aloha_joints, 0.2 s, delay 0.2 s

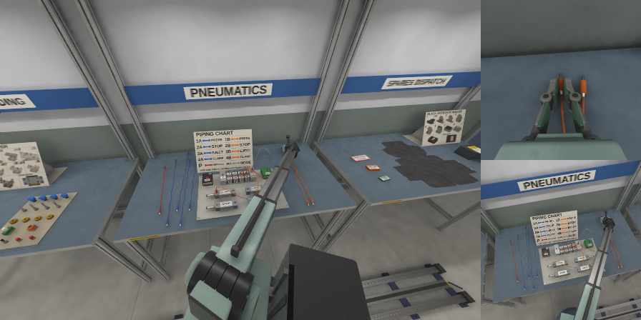R joints 102 79 262 263 47 -39 119, -79 -1118 18, 31 -76 -57, -93 -38 0, 10. Torso joints 712. Base. Camera -22 89 852, 20 -74 -65, -96 -27 0
[1.779, 1.371, 0.262, 0.263, 0.829, -0.676, 2.069, 0.11, 0.712, 0.000, 0.000, 0.000]

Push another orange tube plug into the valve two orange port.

[1.783, 1.442, 0.249, 0.250, 0.630, -0.835, 2.215, 0.06, 0.712, 0.000, 0.000, 0.000]
